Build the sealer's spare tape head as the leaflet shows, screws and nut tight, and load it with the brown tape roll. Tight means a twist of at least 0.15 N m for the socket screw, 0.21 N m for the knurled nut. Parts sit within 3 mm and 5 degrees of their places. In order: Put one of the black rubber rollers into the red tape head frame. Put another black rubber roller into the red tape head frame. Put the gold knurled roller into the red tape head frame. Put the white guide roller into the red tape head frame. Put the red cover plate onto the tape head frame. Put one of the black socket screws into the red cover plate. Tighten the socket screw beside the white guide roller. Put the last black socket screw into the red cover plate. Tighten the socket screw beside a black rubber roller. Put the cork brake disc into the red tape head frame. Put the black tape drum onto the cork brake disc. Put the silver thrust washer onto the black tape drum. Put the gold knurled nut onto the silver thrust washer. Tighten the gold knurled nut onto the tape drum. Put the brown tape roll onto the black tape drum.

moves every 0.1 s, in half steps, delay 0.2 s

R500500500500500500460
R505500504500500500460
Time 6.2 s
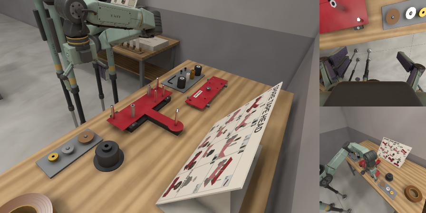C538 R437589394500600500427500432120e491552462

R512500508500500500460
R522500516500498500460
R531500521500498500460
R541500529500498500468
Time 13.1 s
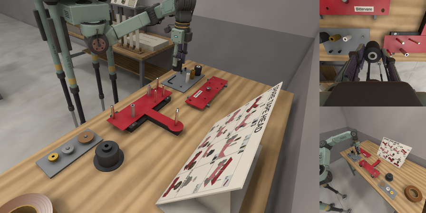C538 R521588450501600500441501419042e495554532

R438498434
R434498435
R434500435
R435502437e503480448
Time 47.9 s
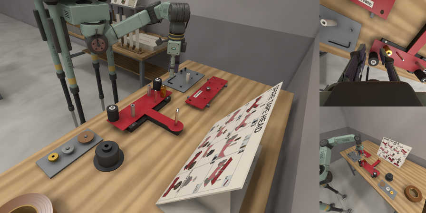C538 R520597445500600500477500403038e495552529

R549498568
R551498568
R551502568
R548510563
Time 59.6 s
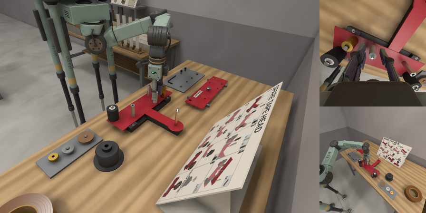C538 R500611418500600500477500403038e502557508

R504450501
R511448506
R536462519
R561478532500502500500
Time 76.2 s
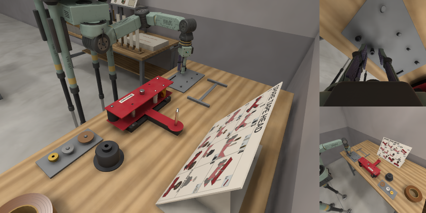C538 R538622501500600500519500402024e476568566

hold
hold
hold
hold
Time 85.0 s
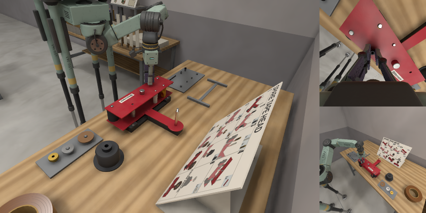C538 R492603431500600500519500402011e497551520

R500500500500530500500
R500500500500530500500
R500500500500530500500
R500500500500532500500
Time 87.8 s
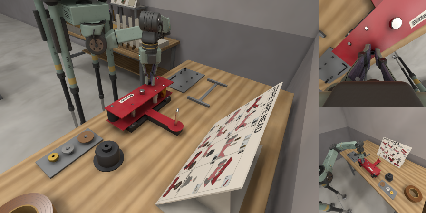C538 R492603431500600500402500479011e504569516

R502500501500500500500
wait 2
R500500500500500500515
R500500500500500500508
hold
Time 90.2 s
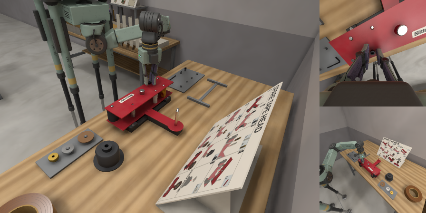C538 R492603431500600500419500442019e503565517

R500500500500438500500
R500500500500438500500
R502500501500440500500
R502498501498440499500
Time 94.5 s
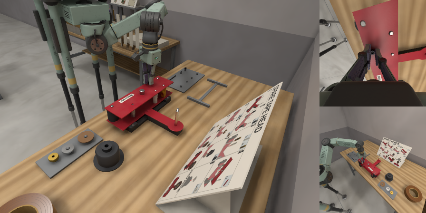C538 R492603431500600501558500419010e497550520

R500500500499574502500
R500500500500572500500
R498500499500574500500
R500500500500574500500
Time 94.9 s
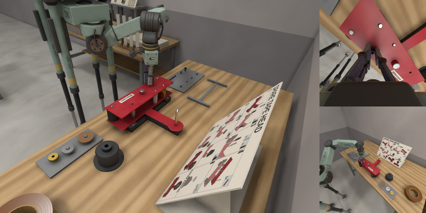C538 R492603431500600500507500400010e500557519

R500500500500574500500
R500500500500574500500
R500500500500574500500
R500500500500574500500
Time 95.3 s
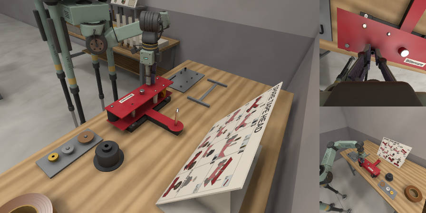C538 R492603431500600500453501412010e502564518

R500500500500574500500
R500500500500574500500
R500500500500572500500
R500500500500556500500
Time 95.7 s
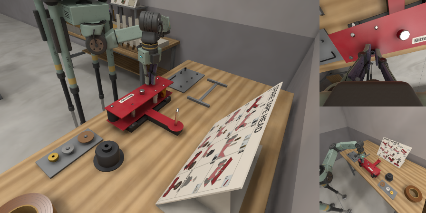C538 R492603431500600500417501444010e504568516

R500500500500526500500
hold
hold
R500500500500500500514
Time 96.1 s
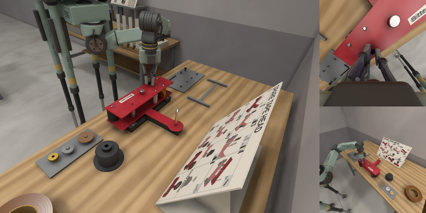C538 R492603431501600500402501481010e505572515

R500500500500500500508
hold
hold
hold
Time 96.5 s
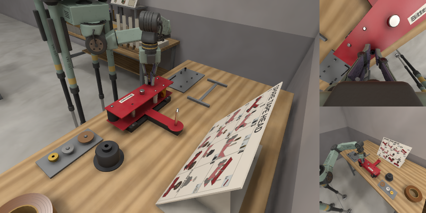C538 R492603431501600500402501481019e505572515

hold
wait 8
R500500500500486500500
R500500500500462500500
R500500500500444500500
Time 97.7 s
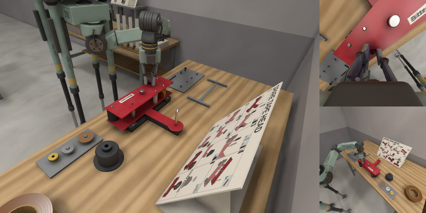C538 R492603431501600500402501480019e505572515

R502500501500440500500
R502500501500438500500
R502500501500438500500
R500500500500438500500
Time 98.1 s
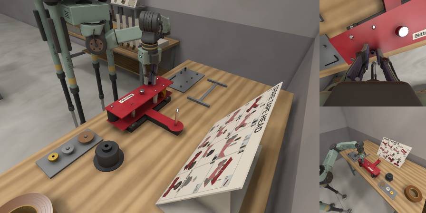C538 R492604431501600500418501442019e504569516

R499500502500438500500
R500500500500440500500
R500498500500454500500
R500500500500478500500
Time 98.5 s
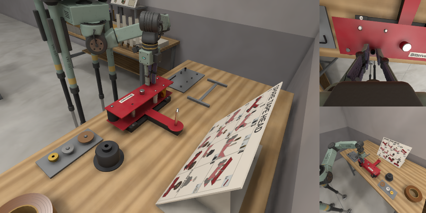C538 R492604431500600501459501409019e502563518

R500500500
hold
hold
hold
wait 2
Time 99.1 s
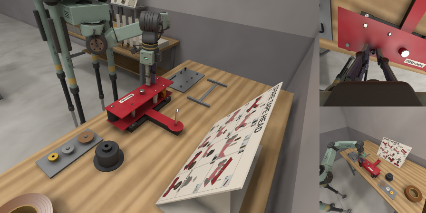C538 R492603431500600501468501405019e502562518

R500500500500500500481
hold
hold
hold
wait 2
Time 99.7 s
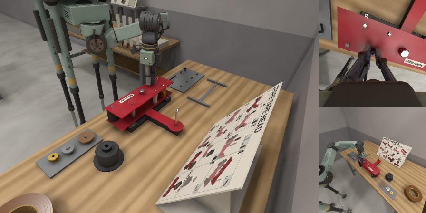C538 R492603431500600501468501405011e502562518

hold
R500500500
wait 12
R500500500500514500500
R500500500500538500500
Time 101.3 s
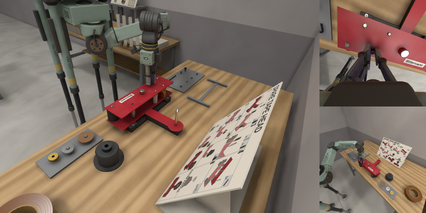C538 R492603431500600501468501405010e502562518

R500500500500556500500
R500500500500562500500
R500500500500562500500
R500500500500562500500
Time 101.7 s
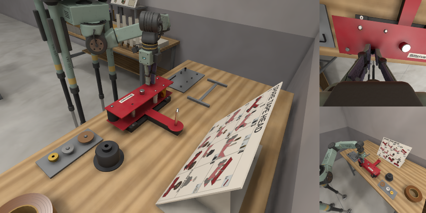C538 R492603431500600501446501416010e503565517

R500500500500562500500
R500500500500562500500
R500500500500560500500
R500500500500546500500
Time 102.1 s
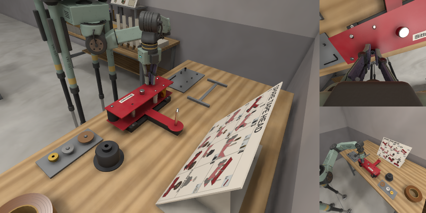C538 R492604431501600501413501451010e504570516

R500500500500520500500
R500500500500506500500
hold
hold
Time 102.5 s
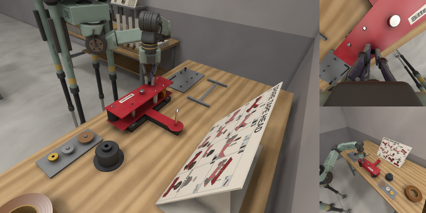C538 R492604431501600500402501481010e505573515

R500500500500500500514
R500500500500500500508
hold
hold
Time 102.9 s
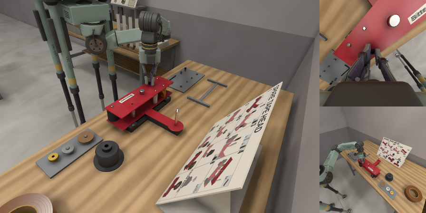C538 R492604431501600500402501481011e505573515

hold
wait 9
R500500500500486500500
R500500500500462500500
R500500500500444500500
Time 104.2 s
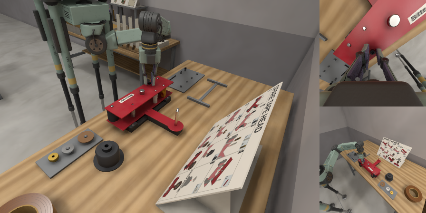C538 R492604431501600500403501477019e505572515

R502500501500438500500
R502500501500440500500
R500500500500440500500
R500500500500440500500
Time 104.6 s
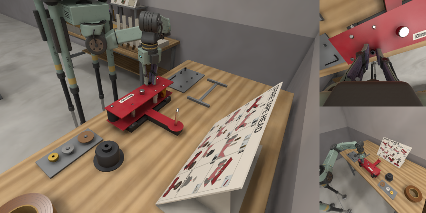C538 R492604431501600501422501437019e504569516

R500500500500440500500
R502500501500438500500
R502500501500438500500
R500500500500438500500
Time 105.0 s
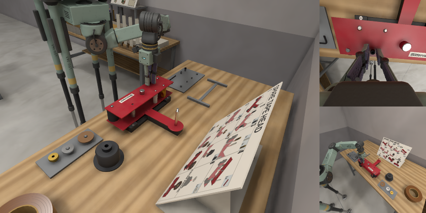C538 R492604431500600501458501409019e503564517

R497500501500440500500
R500498500498440499500
R500498500498440499500
R500500500500438500500
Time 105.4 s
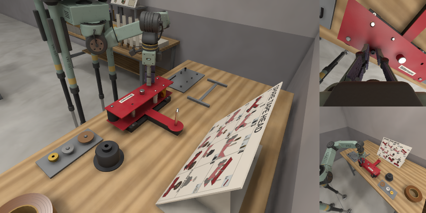C538 R492604431500600501503501400019e501560519

R500500500500438500500
R501500498500438500500
R500500500499440502500
R500500500499454502500
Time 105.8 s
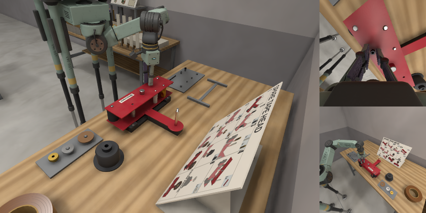C538 R492604431500600501543501410019e499556520

R500500500500478500500
hold
R500500500
hold
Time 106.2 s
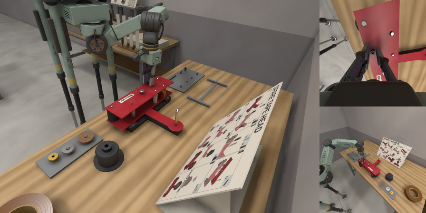C538 R492604431499600501566501425019e498552520

hold
hold
hold
R500500500500500500481
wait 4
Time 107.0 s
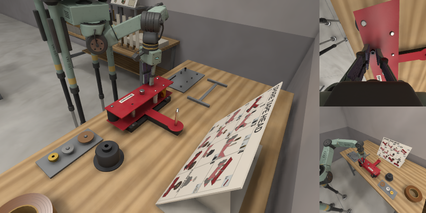C538 R492604431499600501565501424011e498552520

hold
hold
hold
hold
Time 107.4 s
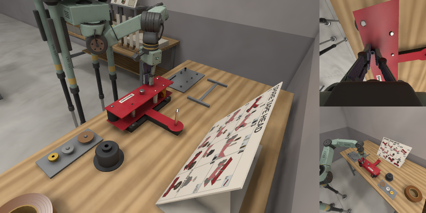C538 R492604431499600501565501424010e498552520

R500500500
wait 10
R500500500500516500500
R500500500500546500500
R500500500500566500500
R500500500500572500500
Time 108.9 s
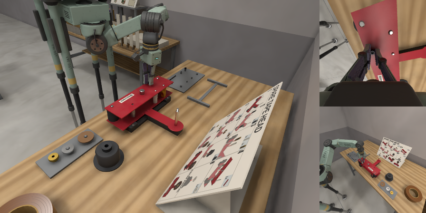C538 R492604431499600501558501418010e498553520

R500500500500574500500
R500500500500574500500
R500500500500574500500
R500500500500572500500
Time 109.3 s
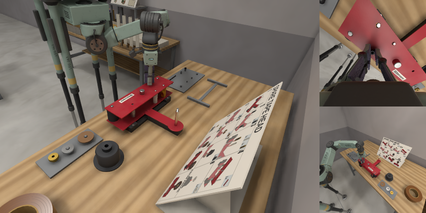C538 R492604431500600501506501400010e501559519

R500500500500574500500
R500500500500574500500
R500500500500574500500
R500500500500574500500
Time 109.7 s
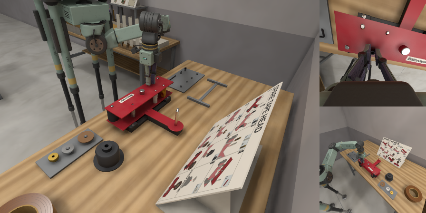C538 R492604431500600501453501412010e503565517

R500500500500574500500
R500500500500574500500
R500500500500572500500
R500500500500558500500
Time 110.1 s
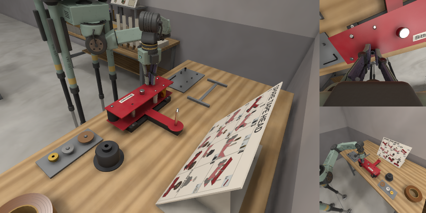C538 R492604431501600501410501456010e505572515

R500500500500528500500
hold
hold
R500500500500500500514
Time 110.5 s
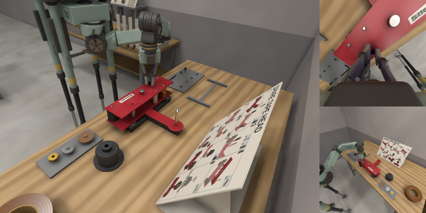C538 R492604431501600500402501481010e505575514

R500500500500500500508
hold
hold
hold
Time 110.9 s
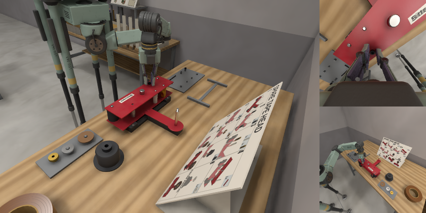C538 R492604431501600500402501481018e505575514

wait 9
R500500500500486500500
R500500500500462500500
R502500501500444500500
R502500501500440500500
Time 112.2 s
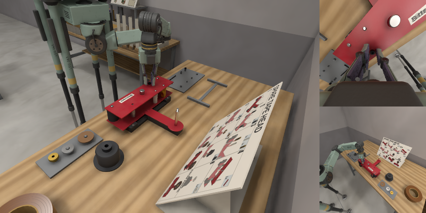C538 R492604431501600500403501477019e505574514

R500500500500438500500
R500500500500438500500
R500498500500440500500
R500498500500440500500
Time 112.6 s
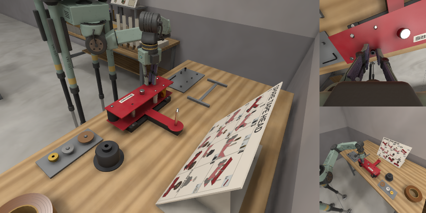C538 R492604431501600501422501438019e504570515

R500500500500438500500
R500500500500454500500
R500500500500478500500
R500500500
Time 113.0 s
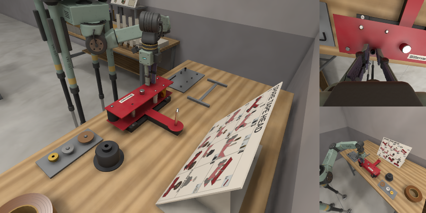C538 R492604431500600501458501409019e503566516

hold
hold
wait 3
R500500500500500500481
hold
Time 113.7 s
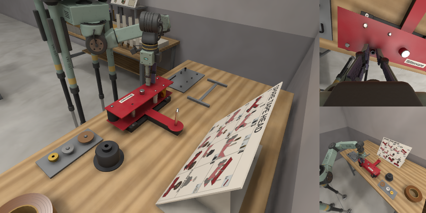C538 R492604431500600502467501405019e503565517

hold
hold
hold
hold
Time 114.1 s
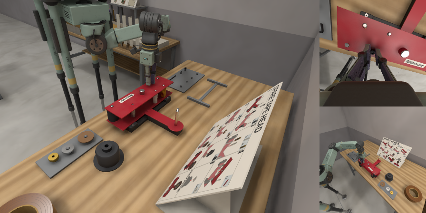C538 R492604431500600501467501405011e503565517

hold
hold
hold
R500500500
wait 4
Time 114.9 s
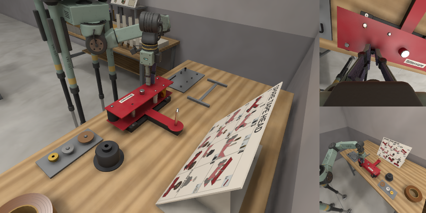C538 R492604431500600502467501405010e503565517

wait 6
R500500500500514500500
R500500500500540500500
R500500500500556500500
R500500500500560500500
R500500500500562500500
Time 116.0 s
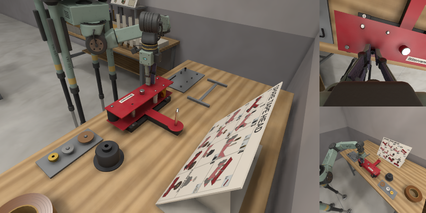C538 R492604431500600502454502411010e503567516

R500500500500562500500
R500500500500560500500
R500500500500560500500
R500500500499562502500
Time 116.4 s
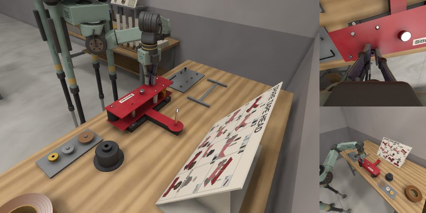C538 R492604431501600501416502445010e505572514

R500500500499548502500
R500500500500522500500
hold
hold
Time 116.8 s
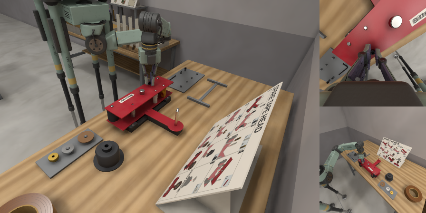C538 R492604431501600501402501479010e505575514

R500500500500500500514
R500500500500500500508
hold
hold
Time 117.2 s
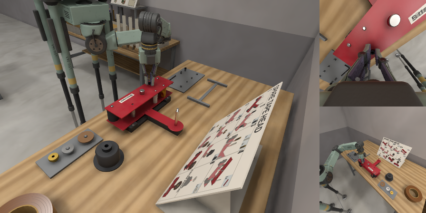C538 R492604431501600501402501481013e505575514

hold
hold
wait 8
R500500500500486500500
R500500500500462500500
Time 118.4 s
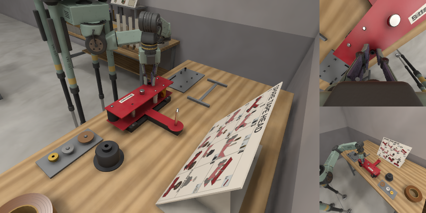C538 R492604431501600501402501481019e505575514

R500500500500444500500
R502500501500438500500
R502500501500438500500
R500500500500440500500
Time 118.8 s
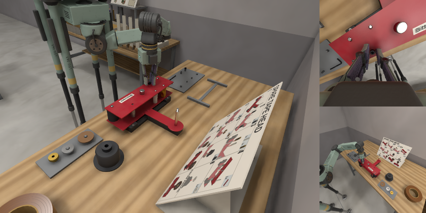C538 R492604431501600501412501452019e505573514

R500500500500440500500
R501498498500440500500
R500500500500438500500
R500500500500440500500
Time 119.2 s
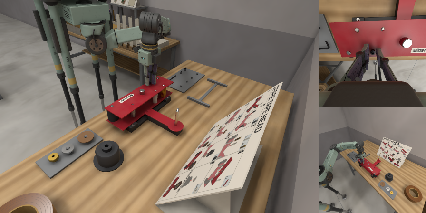C538 R492604431500600502448501415019e504568516

R500500500500440500500
R502500501500438500500
R500500500498438499500
R500500500498440499500
